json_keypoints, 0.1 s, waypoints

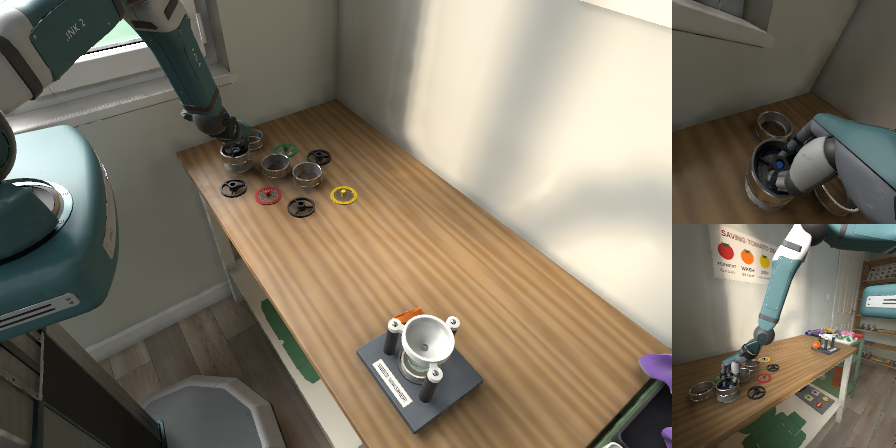R 406 515 52, -16 28 -95, 87 50 0, 8, tips 15 31 124, 15 63 125, 7 45 63. Camera 259 -436 718, 30 62 -72, 90 -43 0
{"arm": {"points": [425.4, 481.4, 165.5, 393.9, 508.3, 52.0, 418.3, 522.4, 52.0], "thumb": [15.3, 30.8, 124.0], "index": [15.2, 63.1, 125.1], "middle": [6.6, 44.6, 62.9]}}

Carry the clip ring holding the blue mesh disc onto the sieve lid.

{"arm": {"points": [425.4, 481.8, 162.1, 397.6, 510.7, 48.6, 414.9, 520.7, 48.7], "thumb": [16.3, 39.2, 122.2], "index": [16.5, 54.5, 122.6], "middle": [6.6, 44.7, 62.9]}}
